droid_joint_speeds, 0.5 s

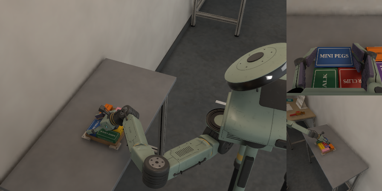R joints -63 102 94 124 132 56 -74, 816 -14 53, 78 -9 -62, -11 -99 1, 87. Torso joints 612. Camera 203 1093 1404, 23 -70 -68, -95 -31 0

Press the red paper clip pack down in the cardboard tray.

[0.00, 0.00, 0.00, 0.00, 0.00, 0.01, 0.00, 0.18, 0.000]
